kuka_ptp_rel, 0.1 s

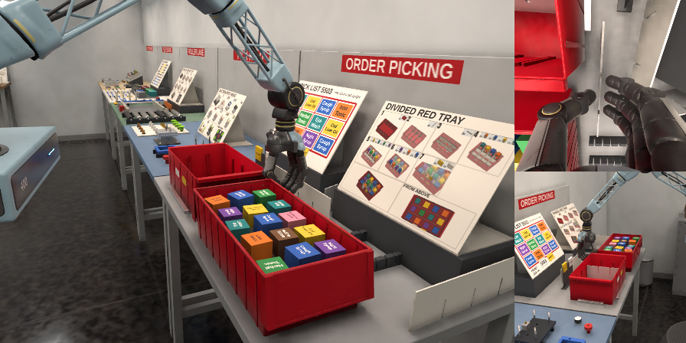R joints -26 54 -4 83 4 42 12, 777 310 102, 2 0 -100, 99 16 2, 14, tips 0 -20 176, 30 18 178, 0 17 178, -30 17 178. Torso joints 628. Base. Camera 380 -726 508, 27 91 -31, 96 -28 2

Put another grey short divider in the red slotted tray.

PTP_REL {A1 -0.02, A2 0.22, A3 0.01, A4 -0.04, A5 0.01, A6 -0.18, A7 0.03}
GRIP(14.2)
